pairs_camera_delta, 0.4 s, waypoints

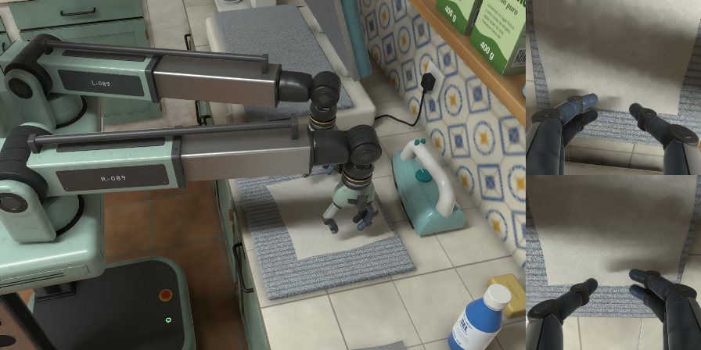R 190 112 1091, 0 69 72, 95 -22 21, 41, tips 0 -29 145, 12 29 146, -12 29 146. L 136 -14 1211, 1 69 72, -95 22 -20, 40, tips 0 29 146, 12 -28 147, -12 -28 147. Camera 1816, 0 -69 -72

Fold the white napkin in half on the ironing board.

R: position x=+0 y=+26 z=+29 rotation rx=+0.0 ry=+0.1 rz=-0.1 grip=+1 thumb thumb_x=+0 thumb_y=-1 thumb_z=+0 index index_x=+0 index_y=+0 index_z=+0 middle middle_x=+0 middle_y=+0 middle_z=+0 | L: position x=-1 y=+27 z=+30 rotation rx=+0.0 ry=+0.1 rz=+0.0 grip=+1 thumb thumb_x=+0 thumb_y=+0 thumb_z=+0 index index_x=+0 index_y=+0 index_z=+0 middle middle_x=+0 middle_y=+0 middle_z=+0
